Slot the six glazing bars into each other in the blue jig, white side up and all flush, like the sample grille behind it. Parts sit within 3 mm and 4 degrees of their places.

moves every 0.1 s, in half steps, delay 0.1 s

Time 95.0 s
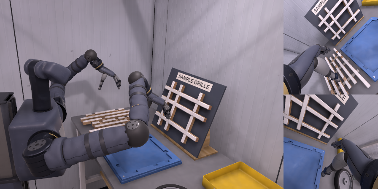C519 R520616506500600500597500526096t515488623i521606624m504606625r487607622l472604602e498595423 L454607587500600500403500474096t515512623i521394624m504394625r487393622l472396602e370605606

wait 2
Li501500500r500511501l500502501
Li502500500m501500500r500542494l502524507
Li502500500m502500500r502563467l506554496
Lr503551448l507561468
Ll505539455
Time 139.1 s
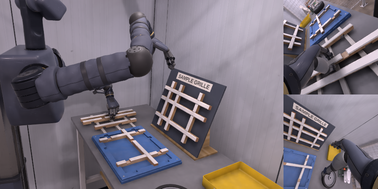C519 R520554506500600500597500526096t515488623i521606624m504606625r487607622l472604602e498533423 L451673625500600500452500587019t515470624i524436626m506436625r490460566l479461559e390599597

Li498513496m499513495r500500497
Lt502477491m500512495r500500497l500500498
L499498498l500500498
L499492498t502479492i499512496r500500497l500499498
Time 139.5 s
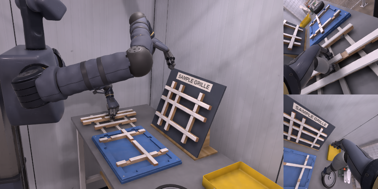C519 R520554506500600500597500526096t515488623i521606624m504606625r487607622l472604602e498533423 L451673625500600500452500588016t515468624i523437625m506437625r490460562l479461556e390600597

L500484500t502480493i499511496m499511496r500500497l501499498
L501472502t502481494i499510497m499510496l500499498
L500466500t502482494r500499498l500499498
L499464498i498509497m499509496
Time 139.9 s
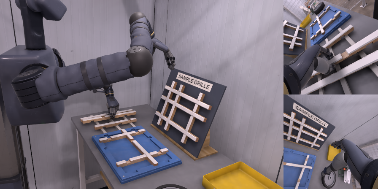C519 R520554506500600500597500526096t515488623i521606624m504606625r487607622l472604602e498533423 L451670625500600500452500588017t515469624i524437625m507437625r490460558l479460553e388598598

L499468498t502483494l500499498
L500478500t502484495m499508497r499499499
L500490500t502483495
Lt502481494i499510497m500509496r499499499
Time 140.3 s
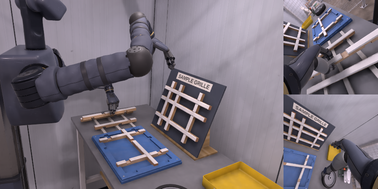C519 R520554506500600500597500526096t515488623i521606624m504606625r487607622l472604602e498533423 L451663624500600500452500588017t515469624i523437625m506437625r490459557l478458551e385596599

L500498500r500498499
hold
hold
L499494494500502500500
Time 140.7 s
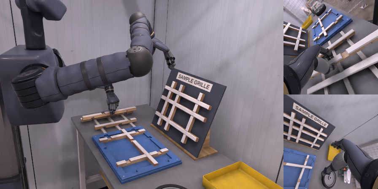C519 R520554506500600500597500526096t515488623i521606624m504606625r487607622l472604602e498533423 L451663625500600500452500587017t515469624i524437625m506437625r490457556l478458551e385595599

L500488482500504500500
L502486459500512500500
L504486433500522500500
L506490410500534500500
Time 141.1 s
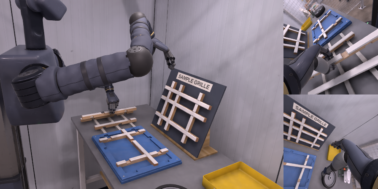C519 R520554506500600500597500526096t515488623i521606624m504606625r487607622l472604602e498533423 L451661621500600500455500589017t515469624i524437625m506437625r490457556l478458551e383595599

L508494395500540500500
L509498388500544500500e503508496
L511500389498546501500e513512495
L514500390498546501500
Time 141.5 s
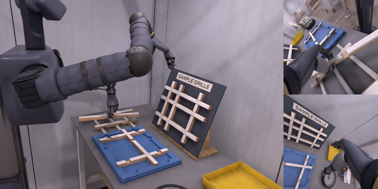C519 R520554506500600500597500526096t515488623i521606624m504606625r487607622l472604602e498533423 L452660599500600501482499598017t515469624i524437625m506437625r490457556l478458551e380595599

L515500392498546501500
L518498393498546501500
L520498394499546498500
L524498396499544498500
